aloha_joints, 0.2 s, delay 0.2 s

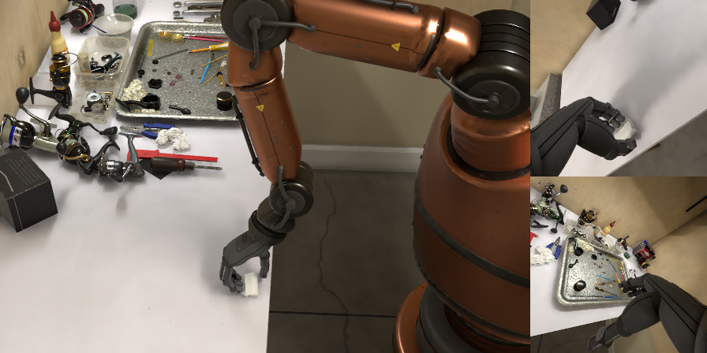R joints -44 69 -32 84 -35 11 63, 590 65 223, 0 0 -100, 100 0 0, 81, tips 13 -10 103, 18 89 104, 3 90 105, -11 90 102. L joints 32 61 -23 124 2 -42 13, 266 411 19, -11 -16 -98, -57 -80 20, 30, tips 13 -18 104, 18 -61 105, 4 -60 105, -11 -61 102. Torso joints 216. Camera -431 1002 1038, 56 -50 -66, -67 -74 0
[0.562, 1.057, -0.404, 2.172, 0.029, -0.727, 0.231, 0.37, 0.013, -0.018, 0.104, 0.018, -0.061, 0.105, 0.004, -0.060, 0.105, -0.011, -0.061, 0.102, -0.767, 1.199, -0.556, 1.463, -0.606, 0.187, 1.107, 1.00, 0.013, -0.010, 0.103, 0.018, 0.089, 0.104, 0.003, 0.090, 0.105, -0.011, 0.090, 0.102, 0.216]

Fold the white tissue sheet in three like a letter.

[0.564, 1.067, -0.402, 2.166, 0.032, -0.731, 0.232, 0.37, 0.013, -0.018, 0.104, 0.017, -0.061, 0.105, 0.004, -0.060, 0.105, -0.011, -0.061, 0.102, -0.766, 1.199, -0.556, 1.463, -0.606, 0.187, 1.106, 1.00, 0.013, -0.010, 0.103, 0.018, 0.089, 0.104, 0.003, 0.090, 0.105, -0.011, 0.090, 0.102, 0.216]
